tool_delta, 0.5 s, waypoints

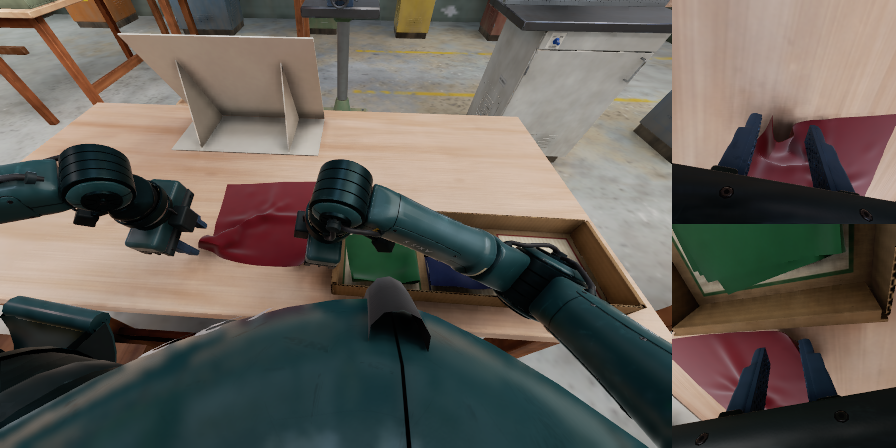R -36 397 259, -20 94 29, -9 28 -96, 30. L -270 399 280, 2 96 28, 9 -28 96, 44. Base. Head 10 52. Camera 441, 0 79 62, 100 0 0

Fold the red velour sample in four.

R471441456482505503500 L498556451518493499500 B500500500 E499500
